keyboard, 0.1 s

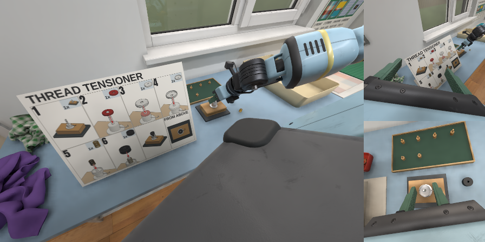R 155 363 438, -28 83 47, 86 0 51, 41. L -294 93 30, 17 28 94, 88 38 -28, 110. Base. Head -42 50. Camera 1201, 0 76 64, 100 0 0

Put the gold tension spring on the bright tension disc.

R> d1 r7
